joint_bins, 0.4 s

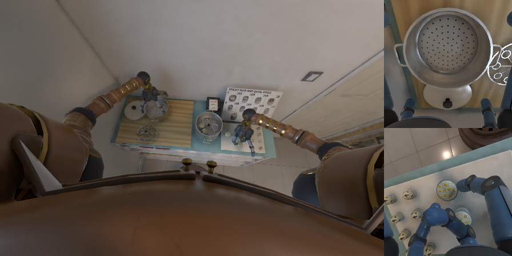R joints 68 56 -124 95 59 -84 17, 430 -346 77, -33 -11 -94, 83 44 -35, 96, tips 0 -141 158, 34 0 179, 0 -26 113, -35 0 179. L joints 59 54 -98 79 55 -78 75, 675 373 143, -1 0 -100, -67 -74 0, 195, tips 0 124 169, 123 0 170, 0 -124 170, -124 0 170. Torso joints 649. Base. Camera 96 6 1050, 39 4 -92, 10 -100 0

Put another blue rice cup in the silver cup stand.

130 123 122 120 123 135 124 124 128 128 128 128 128 128 128 128 128 128 128 128 128 128 128 128 128 128 128 254 128 128 128 128 128 128 128 128 128 128 128 128 128 128 128 128
